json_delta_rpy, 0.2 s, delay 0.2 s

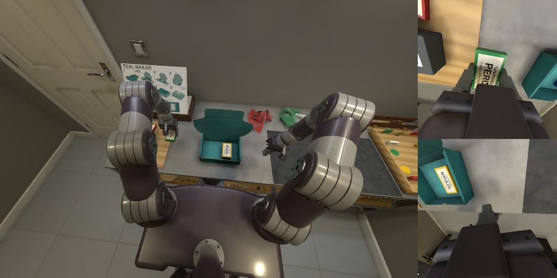R 394 -261 155, 0 31 -95, 0 -95 -31, 0. L 486 286 125, 1 1 -100, 0 -100 -1, 56. Base. Head 6 58. Camera 12 7 862, 53 6 -85, 10 -99 0

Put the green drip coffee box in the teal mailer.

{"left": {"position": {"x": -7.9, "y": -46.5, "z": -0.5}, "grip": 0.49}}
